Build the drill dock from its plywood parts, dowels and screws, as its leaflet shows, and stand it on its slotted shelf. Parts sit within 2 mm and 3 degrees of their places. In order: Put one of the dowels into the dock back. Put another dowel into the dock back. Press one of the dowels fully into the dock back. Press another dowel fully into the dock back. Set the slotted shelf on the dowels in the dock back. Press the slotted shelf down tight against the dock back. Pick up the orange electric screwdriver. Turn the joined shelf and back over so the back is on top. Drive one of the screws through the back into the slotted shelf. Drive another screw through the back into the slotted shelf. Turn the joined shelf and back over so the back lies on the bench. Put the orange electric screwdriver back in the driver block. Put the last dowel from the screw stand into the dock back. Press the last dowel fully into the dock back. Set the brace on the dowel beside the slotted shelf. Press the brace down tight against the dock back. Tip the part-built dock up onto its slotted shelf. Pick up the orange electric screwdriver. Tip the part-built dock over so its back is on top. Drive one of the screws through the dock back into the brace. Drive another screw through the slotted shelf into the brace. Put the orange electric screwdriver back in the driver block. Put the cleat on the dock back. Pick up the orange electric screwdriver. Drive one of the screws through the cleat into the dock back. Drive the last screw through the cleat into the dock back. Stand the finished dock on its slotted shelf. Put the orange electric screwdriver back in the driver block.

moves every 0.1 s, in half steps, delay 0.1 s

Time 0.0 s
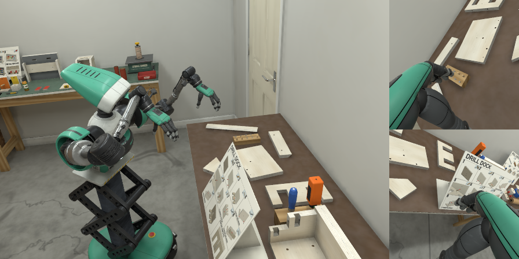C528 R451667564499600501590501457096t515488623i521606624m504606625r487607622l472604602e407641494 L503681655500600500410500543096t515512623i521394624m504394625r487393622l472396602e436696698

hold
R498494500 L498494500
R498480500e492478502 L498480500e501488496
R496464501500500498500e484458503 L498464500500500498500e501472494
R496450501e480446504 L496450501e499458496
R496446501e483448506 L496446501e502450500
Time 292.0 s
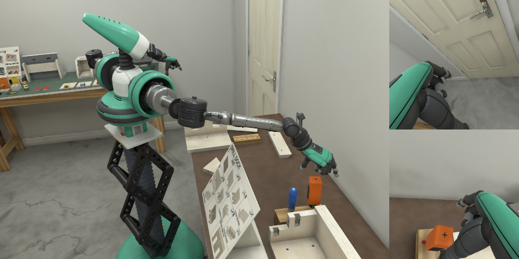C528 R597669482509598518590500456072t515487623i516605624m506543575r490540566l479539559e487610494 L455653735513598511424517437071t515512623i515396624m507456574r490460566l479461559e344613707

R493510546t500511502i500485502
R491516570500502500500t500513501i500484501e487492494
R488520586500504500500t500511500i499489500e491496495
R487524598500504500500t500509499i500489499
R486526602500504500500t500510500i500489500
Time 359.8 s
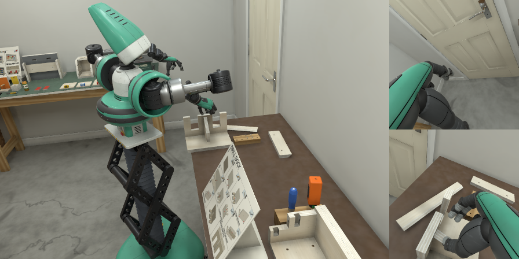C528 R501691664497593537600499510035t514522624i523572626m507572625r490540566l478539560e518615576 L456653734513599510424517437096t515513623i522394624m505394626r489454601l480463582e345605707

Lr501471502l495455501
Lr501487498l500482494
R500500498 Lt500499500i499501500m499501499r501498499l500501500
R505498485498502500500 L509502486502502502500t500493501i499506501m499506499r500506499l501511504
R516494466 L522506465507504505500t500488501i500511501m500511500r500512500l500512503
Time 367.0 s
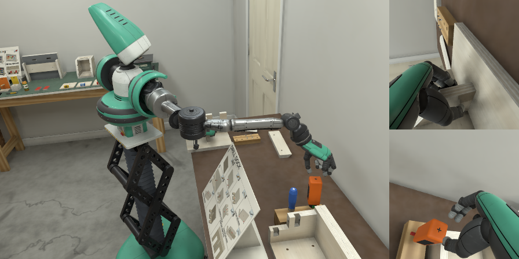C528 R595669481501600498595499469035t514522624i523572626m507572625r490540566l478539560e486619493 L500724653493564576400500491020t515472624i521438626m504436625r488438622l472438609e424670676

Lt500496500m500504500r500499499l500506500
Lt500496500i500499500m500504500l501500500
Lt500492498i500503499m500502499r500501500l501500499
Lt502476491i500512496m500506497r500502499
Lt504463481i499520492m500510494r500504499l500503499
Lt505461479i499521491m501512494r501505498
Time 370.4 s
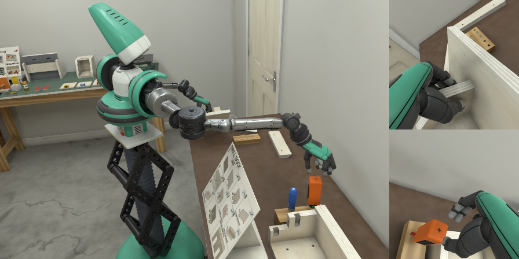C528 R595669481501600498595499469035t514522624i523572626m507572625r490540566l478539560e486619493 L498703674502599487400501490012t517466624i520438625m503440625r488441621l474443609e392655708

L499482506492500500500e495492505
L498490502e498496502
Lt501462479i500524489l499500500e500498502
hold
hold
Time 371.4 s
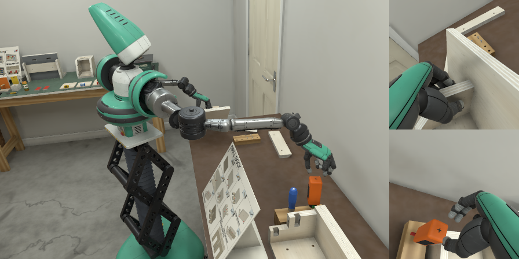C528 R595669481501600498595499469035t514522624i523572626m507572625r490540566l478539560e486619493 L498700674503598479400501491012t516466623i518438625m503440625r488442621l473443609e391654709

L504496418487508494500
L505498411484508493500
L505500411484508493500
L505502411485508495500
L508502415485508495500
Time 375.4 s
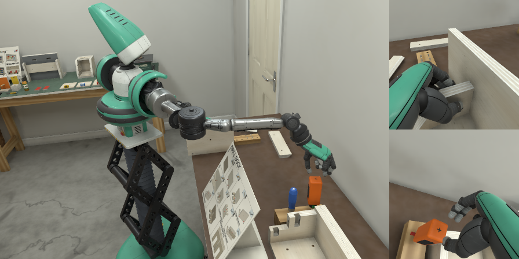C528 R595669481501600498595499469035t514522624i523572626m507572625r490540566l478539560e486619493 L502716636510577437401513499012t514466624i518438625m503440625r487441621l472442609e395667698

Le498498502
L499498504
hold
hold
L498502500t499471488i502521492m501510496r500502499
Lt499490497i501507498m501503499r500501500
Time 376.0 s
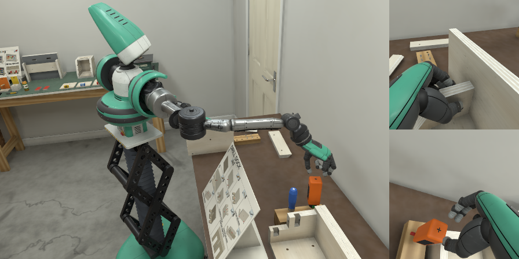C528 R595669481501600498595499469035t514522624i523572626m507572625r490540566l478539560e486619493 L502716637511575435401513499013t515467624i519438625m503440625r487441621l472442609e395667698

Lt500501500i499500500m500499500r500499500l500499500
Li499499500m500499500r500498500l500498500
Lt499501500i499498500m500498500r500498500l500497500
Lt499501500i499498500m500498500r500497500l500497500
L500500500t499506500i499495500m500494500r500493500l500493500
Lt500511500i501489500m500489500r500489500l501488501
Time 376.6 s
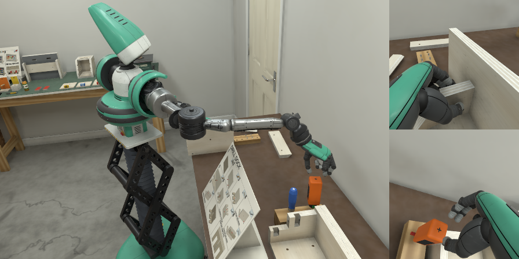C528 R595669481501600498595499469035t514522624i523572626m507572625r490540566l478539560e486619493 L502716637511575435401513499019t515469624i518435625m503437625r487438621l472439609e395667698

Lt500514500i502486500m500487500r500488500l500485501
Li503491500r500489500l500487500
Li502497500m501495500
hold
hold
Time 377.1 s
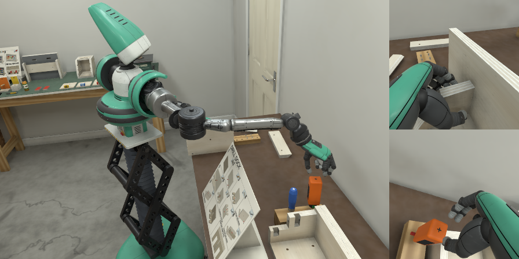C528 R595669481501600498595499469035t514522624i523572626m507572625r490540566l478539560e486619493 L502716637511575435401513499047t514484624i521422626m504422625r487422621l473421609e395667698

Lt501500500l500499500
hold
L499494504
L498486511
L496478519
L495470525
L494460534
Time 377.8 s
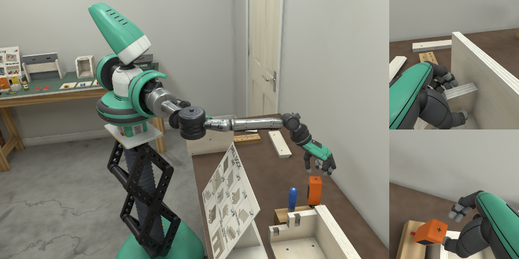C528 R595669481501600498595499469035t514522624i523572626m507572625r490540566l478539560e486619493 L501713640511576435401513499047t515484624i521422626m504422625r487422621l473420609e394666699

L493456538
L494460534
L497470525
L498484513
L499494504
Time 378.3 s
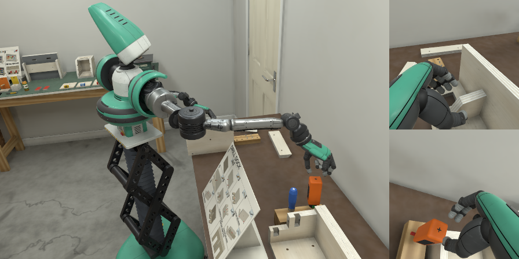C528 R595669481501600498595499469035t514522624i523572626m507572625r490540566l478539560e486619493 L500704647511576435401513499047t515484624i521422626m504422625r487422621l473420609e391660704

hold
hold
R500508502502500500500t501497500i500503500m500503500
R498518502t501492500i500508500m500508500
R498522500502498500500t500487500i500513500m500513500
R500522500502498500500t500484500i500516500m500516500
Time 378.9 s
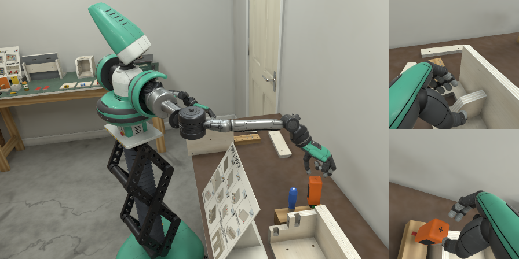C528 R595671481501600499595499469041t515519624i523575626m507575626r490540566l478539560e486619493 L500703648511575435401513499047t515484624i521422626m504422625r487422621l473420609e390660705

R500520500t500487500i500512500m500512500
R500516502502500500500
R498514502 L500500500
R498514500
R498518500
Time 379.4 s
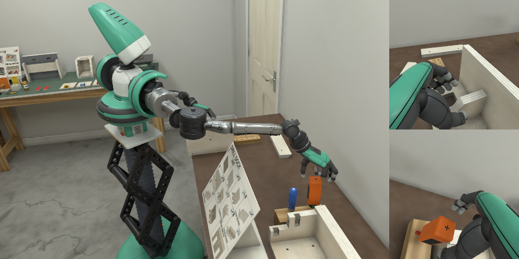C528 R595676481501600501595499470075t515502624i523591626m507591626r490540566l478539560e487619493 L500703648511575435401513499047t515484624i521422626m504422625r487422621l473420609e390660704

R500524500
R500534500500498500500
R500544500
R500546502
R498542502
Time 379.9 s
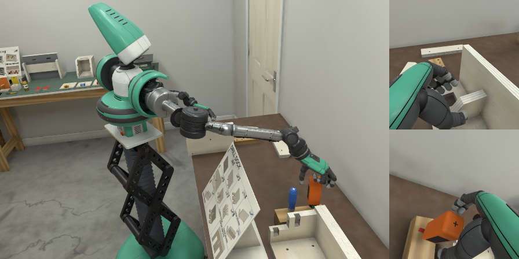C528 R595684481501600501596499470075t515501624i523591626m507592626r490540566l478539560e488619494 L500703648511575435401513499047t515484624i521422626m504422625r487422621l473420609e390660704

R498538500
R500532500
R500518500
R498506500
hold
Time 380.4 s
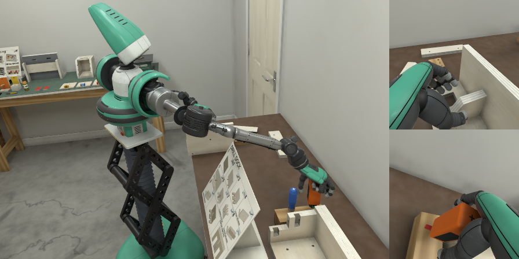C528 R595693482501600501595499470075t515501624i523591626m507592626r490540566l478539560e491620496 L500703648511576435401513499047t515484624i521422626m504422625r487422621l473420609e390660704

hold
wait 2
Rt500506500i500497500m500495500
hold
Rt500506500i500497500m500495500
Rt500505500i500497500m500495500
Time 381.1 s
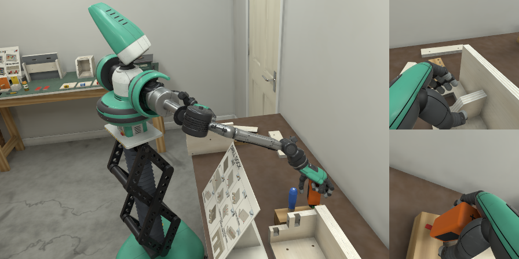C528 R595694482501600501595499470067t515506624i523589626m507587626r490540566l478539560e491620496 L500703648511575435401513499047t515484624i521422626m504422625r487422621l473420609e390660704

Rt500505500i500496500m500495500
Rt500505500m500495500
Rt500504500i500496500m500495500
Rt500504500i500496500m500495500
Rt500504500i500496500m500494500
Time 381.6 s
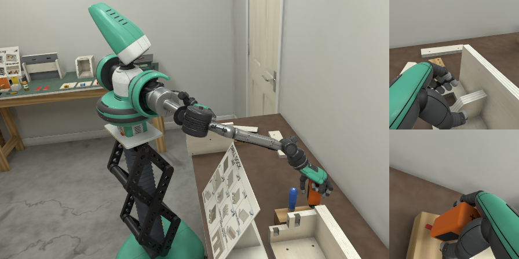C528 R595694482501600501595499470053t515513624i523583626m507580626r490540566l478539560e491620496 L500703648511575435401513499047t515484624i521422626m504422625r487422621l473420609e390660704

Rt500504500i500496500m500494500
Rt500504500i500495500m500499500
Rt500504500i500495499
Rt500504500i500494500
Rt500504500i500495500
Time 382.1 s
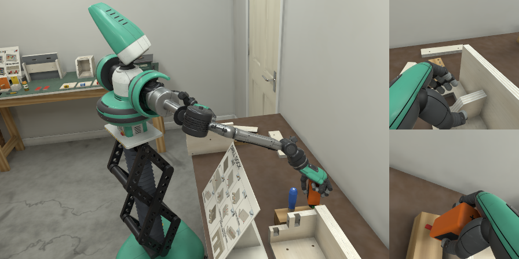C528 R595693482501600501595499470042t515519624i523576625m507577626r490540566l478539560e491620496 L500703648511575435401513499047t515484624i521422626m504422625r487422621l473420609e390660704

Rt500504500i500499500
Rt500504499i500497499m500496499
Rt501517496i499490498m499489497r500500497l501501498
Rt502530491i499484497m499484495
Rt503533489i498482496m499482494r500500497l501501497
Rt503534488i498481495r500500497
Rt502527492i499485497m500486496r500500497l501500498
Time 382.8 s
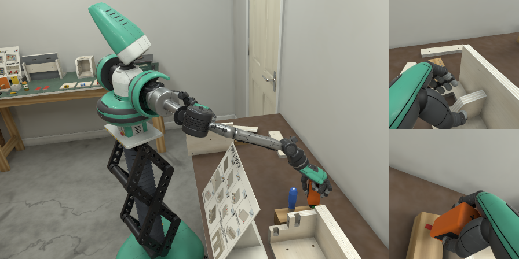C528 R595694482501600501595499470036t515523624i523573625m506575625r490540563l479540557e491620496 L500703648511575435401513499047t515484624i521422626m504422625r487422621l473420609e390660704

Rt502524493i499487497m500487496r500500497l500500498
Rr500500497l500500498
Rl500500498
Rr500501497l500501498
R500498502
Rr500501497l500501498
R498498502
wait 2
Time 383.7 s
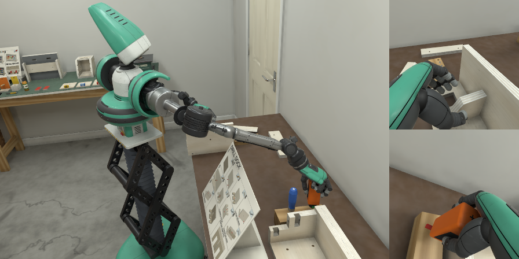C528 R595694482501600501595499470036t515522624i523573625m507575625r490541557l478541552e491620496 L500703648511576435401513499047t515484624i521422626m504422625r487422621l473420609e390660704

R500478500r500501499 L499494496506500501500
R500458500 L500490490515498503500
R500438502t502528492i499485497m499486496 L501482484522496506500
R498426502t502531489i498483496m499484495r500501499e484506491 L502478479528496507500
R498412509t503534487i498481495m499483494 L502476477532496506500
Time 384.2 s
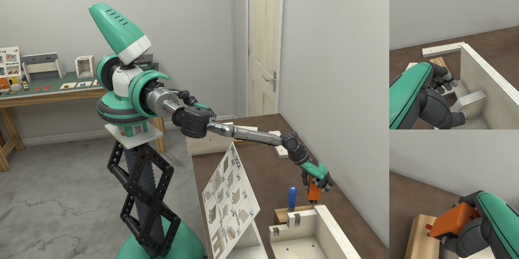C528 R595686482501600501596499470036t516522624i524573625m507575625r490542556l478541551e488619495 L500701646509582443401511499047t515484624i521422626m504422625r487422621l473420609e392659705

R496408519 L503476475534494506500
R486430552500496500500 L505474475534494508500e549496490
R476456584502492500500t502534488 L505474475536494507500e557492489
R471472600500490500500 L504476477536494507500
R471478602500490502500 L503476475534494508500
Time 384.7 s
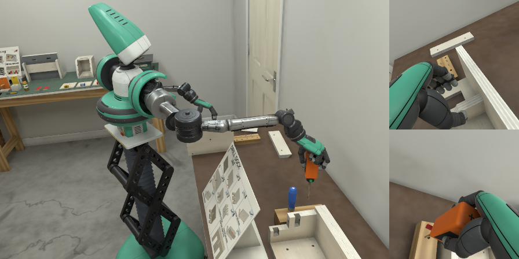C528 R591668492501600501596499473036t516523624i523573625m506574625r490543556l478541551e482621491 L501695640506596471400505496047t515484624i521422626m504422625r487422621l473420609e404658703

R469480602502490502500e489508496 L504478477530496506500
R469478604502490502500 L502480479527496505500
R471478603502490500500 L501486485521498504500
R469480604502490502500 L500492490515498503500
R469478604502490502500
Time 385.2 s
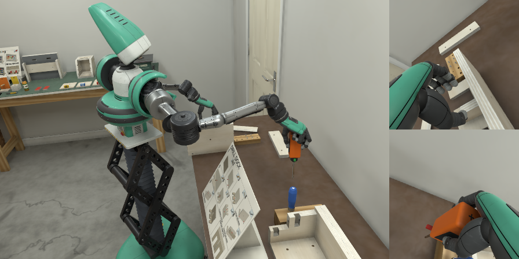C528 R583662519501600501598499482036t515523624i523573625m506574625r490543556l478541551e480621490 L502690636501600497400501492047t515484624i521422626m504422625r487422621l473420609e418656697

R469476604500488502500
R469476602500488500500
R469478600502490500500 L498498500
R469478600502492500500
R469478600500490502500
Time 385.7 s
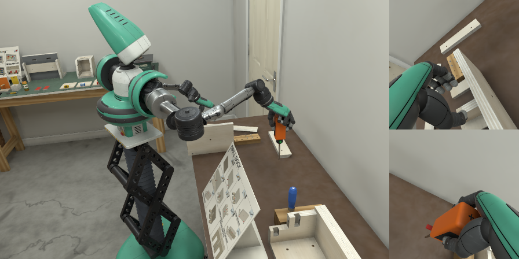C528 R575657546501600501600499491036t515523624i523573625m506574625r490543556l478541551e485619492 L502690636500600500400500492047t515484624i521422626m504422625r487422621l473420609e420656696

R471476600500490502500
R471478600502490500500
R471478600502490500500
R471478600500490500500
R471478591500492500500e543478544
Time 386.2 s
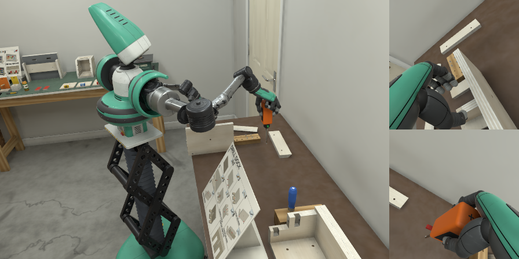C528 R566651573501600502600499500036t515523624i523573625m506574625r490543556l478541551e495615500 L502690635500600500400500492047t515484624i521422626m504422625r487422621l473420609e420656696

R475480580502492500500e536476540
R481484559502494500500e525480532
R487492537500496502500
R493494518
hold
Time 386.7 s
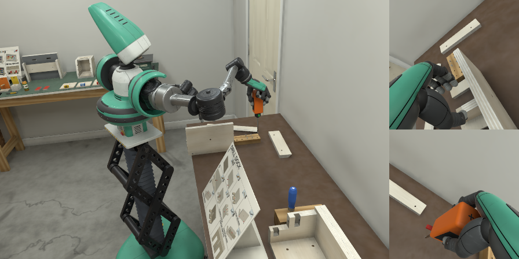C528 R560648592500600502600500506036t515523624i523573625m506574625r490543556l478541551e504610509 L502690636500600500400500492047t515484624i521422626m504422625r487422621l473420609e420656696

hold
hold
hold
L500500500
L501500496500502502500 B500500501
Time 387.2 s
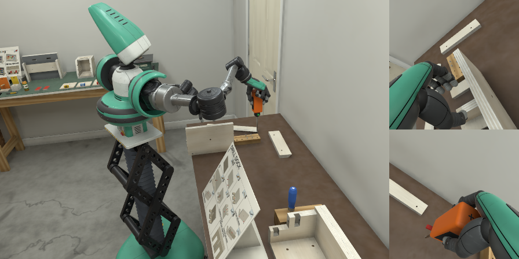C528 R560647592500600502600500507036t515523624i523573625m506574625r490543556l478541551e505610510 L502690635500600500400501492047t515484624i521422626m504422625r487422621l473420609e420656696

L502500489 B501501504
L501500484500502500500 B502503507
L503500481500504498500 B503504509
L504500477500506500500 B504504512
L505498469500506500500 B505505515
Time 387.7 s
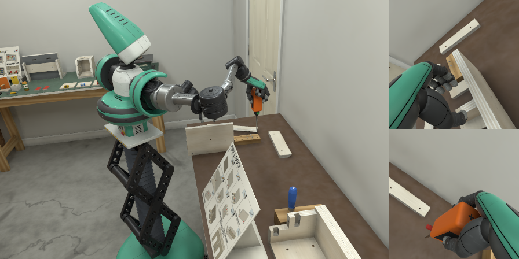C528 R560647597500600502600500509036t515523624i523573625m506574625r490543556l478541551e506610513 L502690635500600500400500492047t515484624i521422626m504422625r487422621l473420609e420656696

L506498463500506500500 B505506517
L506498459500508500500 B505506518
L506500457500508500500 B506507520
R498496500 L506500453500508498500 B507508521
L507500453500510498500 B507508522
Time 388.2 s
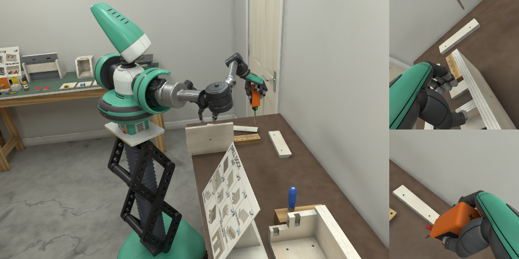C528 R560647612500600502599500516036t515523624i523573625m506574625r490543556l478541551e512610523 L502690635500600501400500492047t515484624i521422626m504422625r487422621l473420609e420657695

L507498451498510500500e528496477 B506508523
L508498449498510500500 B507508524
L505498448500510500500 B507508523
L506500452500508500500 B507508522
L507500454500508500500 B506508522
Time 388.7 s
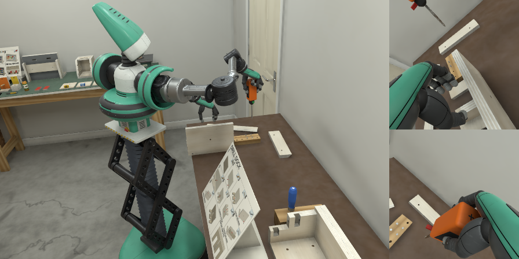C528 R559647630499600502597500524036t515523624i523573625m506574625r490543556l478541551e519610538 L502690635500600500400500493047t515484624i521422626m504422625r487422621l473420609e420657695

L506500456500508500500 B506507521
L504498458500508498500 B506507519
L505498462500506498500 B505506517
Rt504534488m500483495 L505500466500506500500 B504505515
L504500470500506500500 B504505513
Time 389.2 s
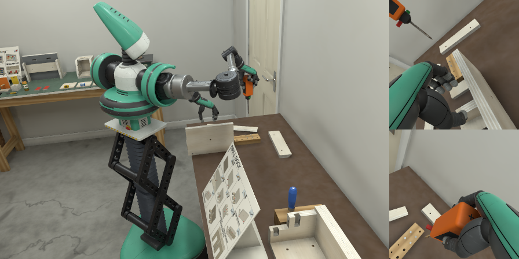C528 R557647646499600502595500531036t515523624i523573625m506574625r490543556l478541551e523610551 L502690635500600500400500492047t515484624i521422626m504422625r487422621l473420609e419657694

L501498476500504500500 B503504510
L501498486 B502502507
L501500490500502500500 B502501505
hold
hold
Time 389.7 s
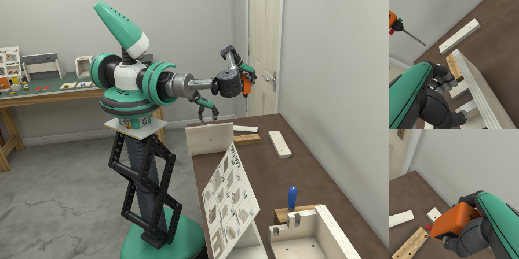C528 R556647652499600502594500534036t515523624i524573625m507574625r490543556l478541551e525610557 L502690635500600501400500492047t515484624i521422626m504422625r487422621l473420609e419657694

L498498500
hold
hold
hold
hold
R500500500 L500498500
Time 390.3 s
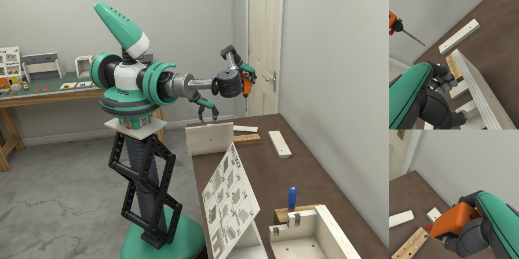C528 R556647652499600502594500534036t515523624i524573625m507574625r490543556l478541551e525610557 L502690635500600501400500492047t515484624i521422626m504422625r487422621l473420609e419657694

R498508500e502524502 Le504506500
R498518500e504546504 Le508514503
R500528500e504556504 L498498500e510522503
R500528502e504554504 Le512524501
R500528502e504552504 L500498500e514524501
